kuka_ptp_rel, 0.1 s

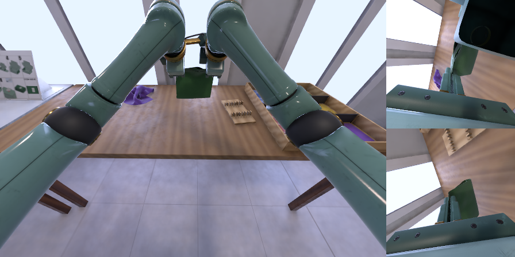R joints 96 7 -47 79 70 -119 -3, 719 -61 283, 74 3 -67, -67 4 -74, 3. L joints 98 6 -49 78 70 -117 -3, 719 48 284, 74 -4 -67, -67 -3 -74, 3. Torso joints 188. Base. Head 0 42. Camera 220 0 447, 74 0 -67, 0 -100 0

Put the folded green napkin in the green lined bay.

R: PTP_REL {A1 0.02, A2 -0.01, A3 0.01, A4 0.17, A5 0.10, A6 -0.22, A7 0.19}
R: GRIP(0.0)
L: PTP_REL {A1 -0.02, A2 0.08, A3 0.04, A4 0.25, A5 0.12, A6 -0.21, A7 0.17}
L: GRIP(0.0)
SET_base({forward 5.4, left -14.3, turn_left 0.00})
